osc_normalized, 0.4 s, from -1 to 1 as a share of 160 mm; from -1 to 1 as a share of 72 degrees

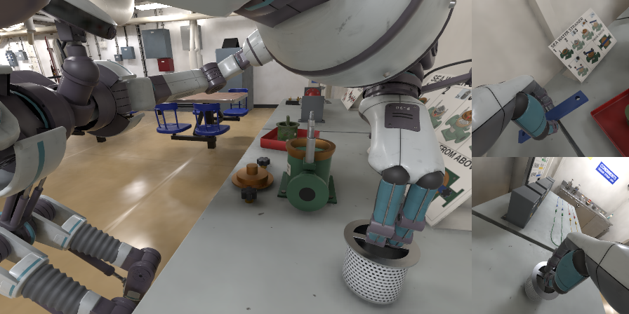R 751 -291 111, 0 0 -100, -37 -93 0, 5, tips 21 43 153, 29 68 155, 5 70 154. L 861 516 243, 0 0 -100, -88 47 0, 23, tips 23 -36 153, 30 -79 154, 6 -79 155. Camera 574 -556 323, -8 92 -38, 100 7 -4

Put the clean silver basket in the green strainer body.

[0.004, 0.001, 0.156, 0.000, 0.000, 0.000, 1.00, 0.000, 0.000, 0.000, 0.000, 0.000, 0.000, 0.000, 0.000, 0.000, 0.000, 0.000, 0.000, 0.000, 0.000, 0.000, 0.87, 0.000, 0.000, 0.000, 0.000, 0.000, 0.000, 0.000, 0.000, 0.000]
